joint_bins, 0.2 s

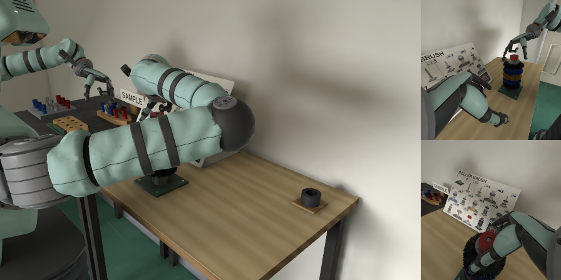R joints 103 59 -64 123 89 -74 120, 490 9 221, -6 53 -84, 99 11 0, 61, tips 12 -11 103, 13 89 103, 5 36 62. L joints 39 93 -9 111 156 -75 28, 443 251 221, -36 -53 -77, -83 55 0, 41, tips 12 -2 104, 12 -76 106, 5 -37 62. Torso joints 155. Base. Camera -31 -766 537, 63 67 -39, 73 -68 0

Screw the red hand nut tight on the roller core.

143 123 120 127 141 109 132 192 128 128 128 128 128 128 128 128 128 128 128 128 128 128 128 128 131 128 128 128 128 128 128 128 128 128 128 128 128 128
